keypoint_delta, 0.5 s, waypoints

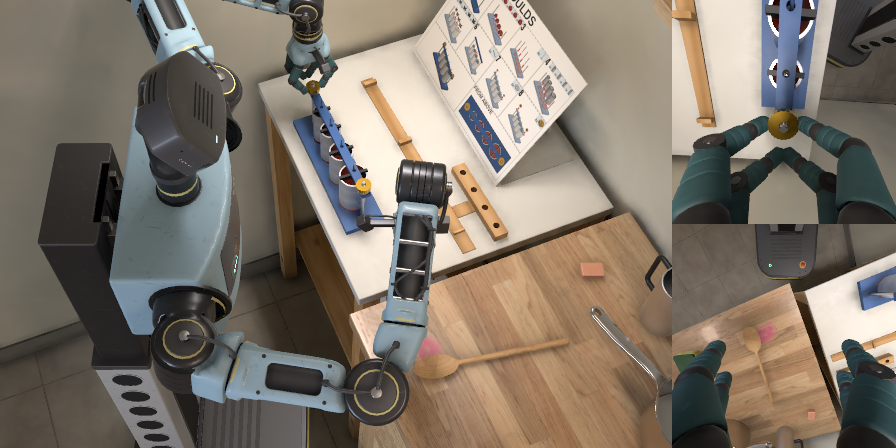R 128 1282 730, 0 100 0, -1 0 100, 112, tips 19 -66 131, 19 66 131, -19 66 131, -19 -66 131. L -51 1414 1238, 0 100 0, -90 0 -43, 24, tips 19 19 131, 19 -21 131, -19 -6 130, -19 5 130. Base. Camera 1550, 0 85 53, 100 0 0

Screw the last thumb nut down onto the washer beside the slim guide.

R500500500500500501500500501 L501500501477499489522499510t500513500i500489500m500479500r500521500 B500500500
